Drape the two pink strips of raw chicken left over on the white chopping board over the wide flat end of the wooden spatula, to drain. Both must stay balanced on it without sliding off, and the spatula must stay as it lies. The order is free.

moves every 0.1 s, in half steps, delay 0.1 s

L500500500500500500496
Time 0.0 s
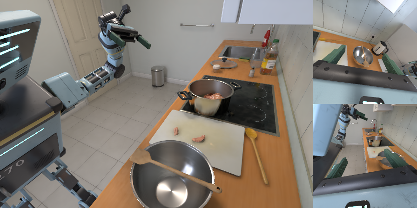C535 R414555300553515584584478451110e383622239 L482535398560530426430473433110e433584477

L510510497500498502500
L524526492502492504494
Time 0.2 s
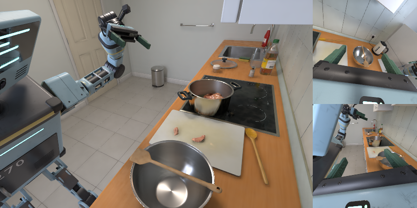C535 R414555300553515584584478451110e383622239 L482535398560530426431473433106e433584477

L541548487507486508500
L557566482509482511492
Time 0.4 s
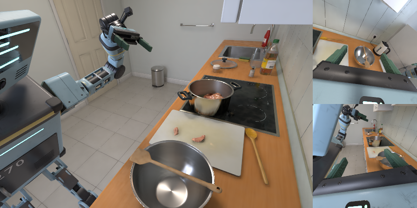C535 R414555300553515584584478451110e383622239 L485538397562532429434473430100e433585477

L565578479509480513500
L567584479509478515493
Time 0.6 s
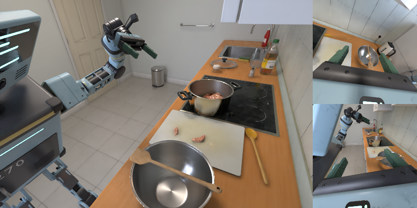C535 R414555300553515584584478451110e383622239 L492546395565537434440472425092e434585477

L567586479509478515500
L565586479511478515493
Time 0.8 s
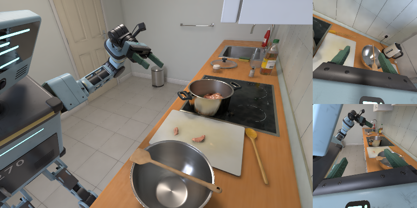C535 R414555300553515584584478451110e383622239 L499556393568543441448472419085e433583477

L563588477511476515500
L561588478509476515492
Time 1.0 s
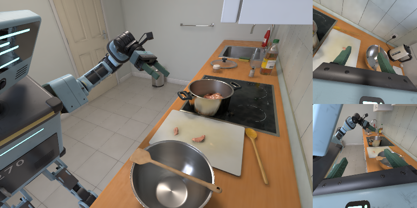C535 R414555300553515584584478451110e383622239 L506565391570550449457473414078e431576477

L561590480509476515500e515424463
L559592482511476515491
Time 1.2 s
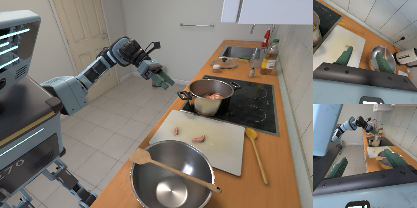C535 R414555300553515584584478451110e383622239 L513575389571555457466474410070e431566474

L557592482511476515500
L555592482511474515492
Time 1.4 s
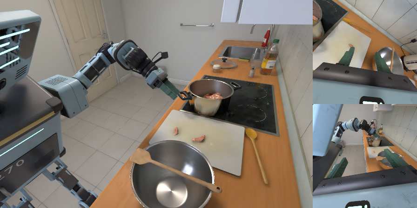C535 R414555300553515584584478451110e383622239 L519585387571561466476476406061e433559469

L553594484511474517500
L553596486511474517500
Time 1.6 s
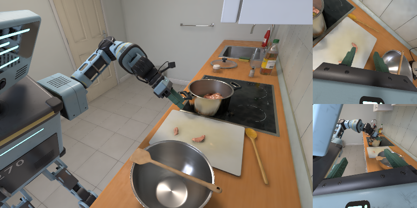C535 R414555300553515584584478451110e383622239 L525595385570567476486479403053e438552461

L549596488511472517500
L545598491511470519500
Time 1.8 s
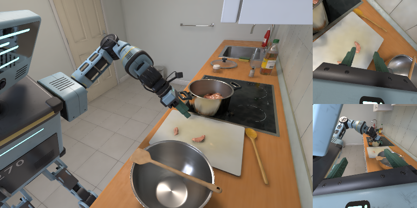C535 R414555300553515584584478451110e383622239 L531605383568572485497483402053e444548452

L539594491513470519500e562512409
L536590495513472519500e561536423
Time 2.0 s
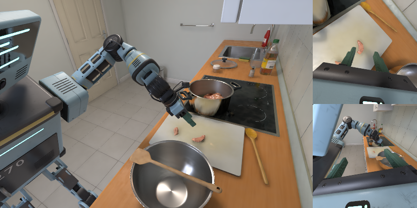C535 R414555300553515584584478451110e383622239 L536616382563577496509488401053e451547442

L528578500511474517500e552544440
L520564505509478513500e541544455
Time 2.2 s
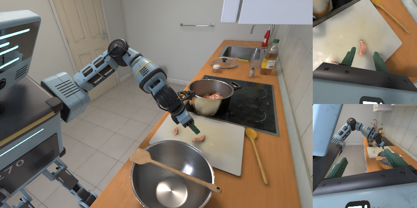C535 R414555300553515584584478451110e383622239 L539625382558582506520494402053e458550433

L514548505507484510500e530542472
L510538503504490506500e521540488
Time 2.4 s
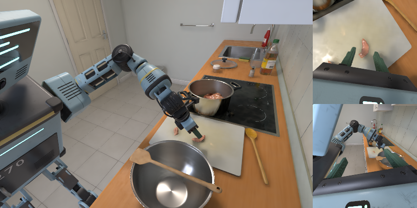C535 R414555300553515584584478451110e383622239 L541632382553584513527498404053e462555428

L506524504502494502500e514528497
hold
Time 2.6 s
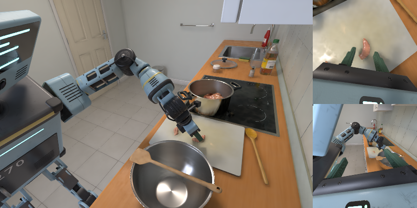C535 R414555300553515584584478451110e383622239 L542635382551585516530500405053e465560426

L500502500500500500500
hold
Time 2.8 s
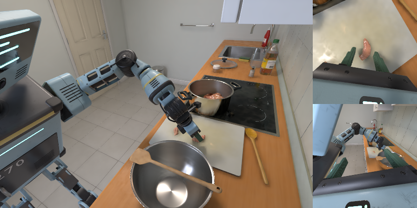C535 R414555300553515584584478451110e383622239 L542636383551585516531500405053e465561426

hold
L502502500
L506504500
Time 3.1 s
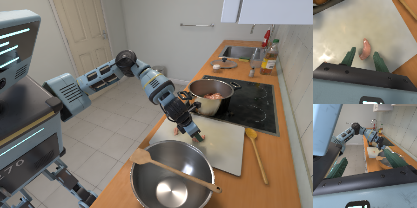C535 R414555300553515584584478451110e383622239 L542636383551585516531500405053e465561426

L508506499
L508508497500498500500
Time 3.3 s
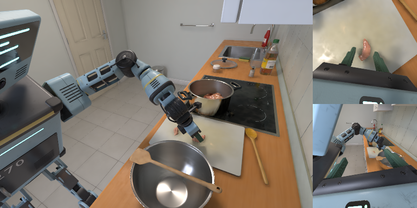C535 R414555300553515584584478451110e383622239 L543637383551585516531500405053e465561426

L508508497
L508508499
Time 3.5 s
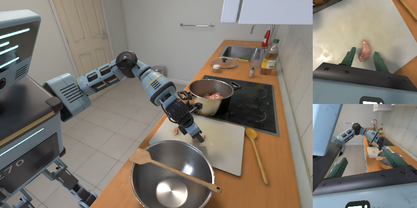C535 R414555300553515584584478451110e383622239 L544637382551585517532500405053e466562425

L508508499
L506510500
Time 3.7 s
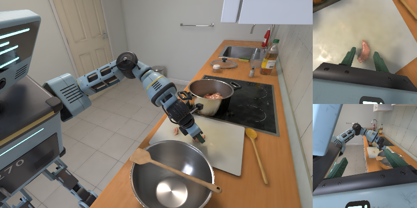C535 R414555300553515584584478451110e383622239 L545638382551585517532500405053e466562424

L504510498
L504510500
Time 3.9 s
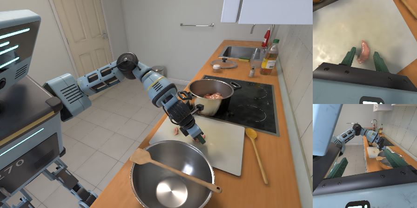C535 R414555300553515584584478451110e383622239 L546639382551585517532500405053e467563423

L502510500
L500512500e504512502
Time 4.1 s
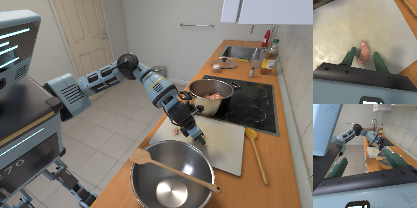C535 R414555300553515584584478451110e383622239 L546640382551585517532500405053e467564423

L500512500e506520506
L500500500e498494498
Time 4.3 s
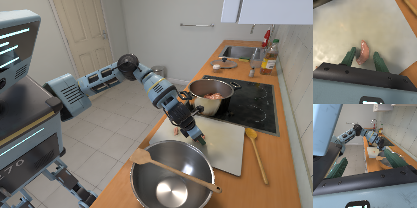C535 R414555300553515584584478451110e383622239 L546641382551584517532500405053e467565423

Le500492494
hold
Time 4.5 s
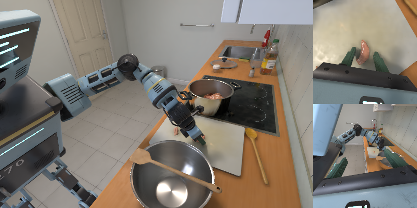C535 R414555300553515584584478451110e383622239 L546641382551584517532500405053e467565423

hold
hold
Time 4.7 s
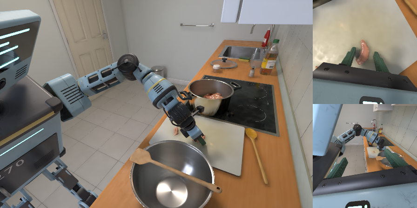C535 R414555300553515584584478451110e383622239 L546641382551585517532500405053e467564423

hold
L500500500500500500465
hold
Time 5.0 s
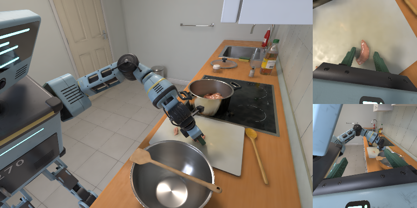C535 R414555300553515584584478451110e383622239 L546641382551585517532500405053e467564423

L500498500e500506506
hold
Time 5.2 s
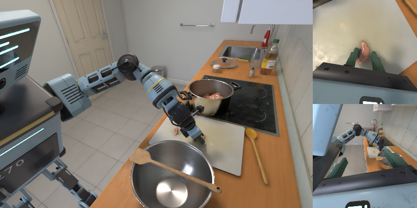C535 R414555300553515584584478451110e383622239 L546641382551585517532500405032e467564423

hold
L500500500500500500497
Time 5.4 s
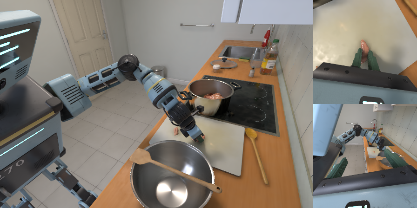C535 R414555300553515584584478451110e383622239 L546641382551585517532500405018e467565424

hold
hold
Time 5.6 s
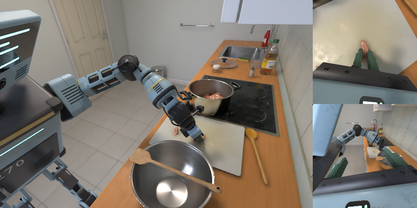C535 R414555300553515584584478451110e383622239 L546641382551585517532500405016e467565424

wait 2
L498480498500506500500
L496460494500514500500
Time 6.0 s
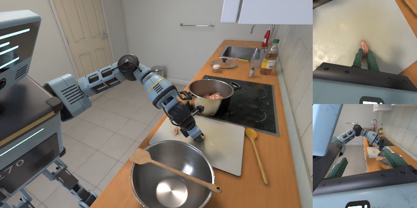C535 R414555300553515584584478451110e383622239 L546640382551585517531500405016e467565424

L493450490500524500500
L493450490500532500500
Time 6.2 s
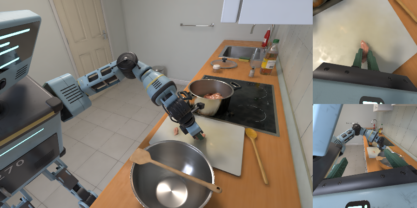C535 R414555300553515584584478451110e383622239 L545635381552585513525500403016e466563425

L495450490500538500500
L495450490500540500500
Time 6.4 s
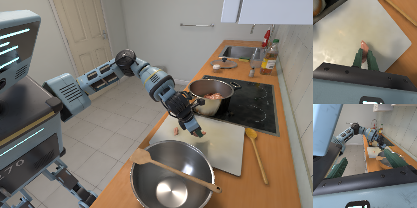C535 R414555300553515584584478451110e383622239 L544630380553585507512500401016e465561429

L493448488500540500500
L491448489500540500500
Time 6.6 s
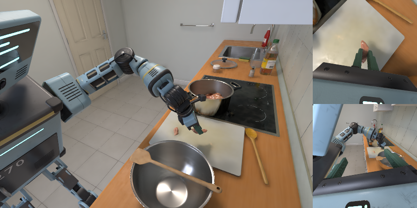C535 R414555300553515584584478451110e383622239 L544625379553585499497501400016e463560433

L489450489500540500500
L489450487500538502500
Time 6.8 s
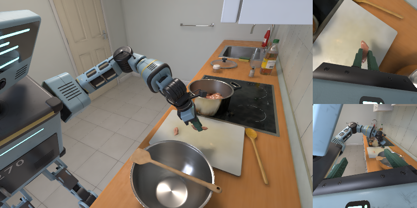C535 R414555300553515584584478451110e383622239 L543619378553585491482501402016e461559436

L485452485500538502500
L481452483500540500500
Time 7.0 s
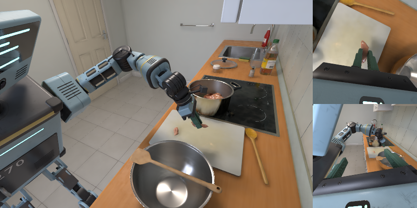C535 R414555300553515584584478451110e383622239 L541613376550585484469501405016e460559439

L477458482500540500500e493506519
L472460478500540500500e495504514
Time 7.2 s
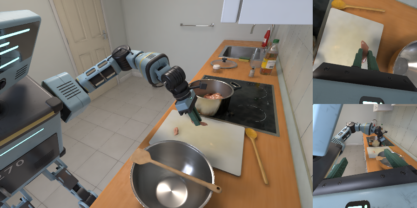C535 R414555300553515584584478451110e383622239 L539609374548585477455501411016e458559441

L468464474502540500500e497504510
L464468472500540500500
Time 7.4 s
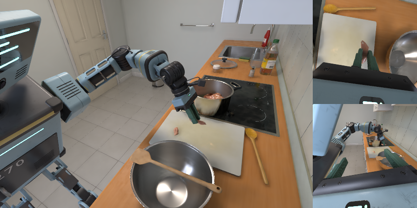C535 R414555300553515584584478451110e383622239 L536604372544585471442502418016e458559443

L460476471500538502500
L458480469500538502500
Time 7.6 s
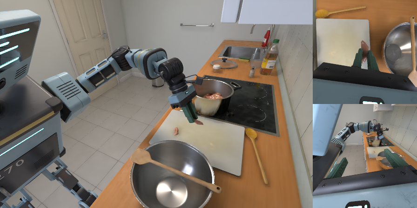C535 R414555300553515584584478451110e383622239 L532602369539585465431502428016e457560444

L456484469500540500500
L456490469500540500500
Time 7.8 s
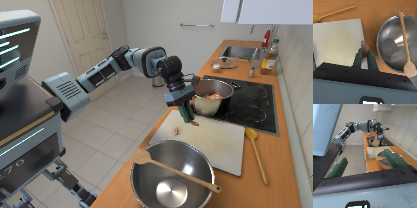C535 R414555300553515584584478451110e383622239 L527599365533586460421502438016e457560444

L456494469500540500500
L454498469500540502500
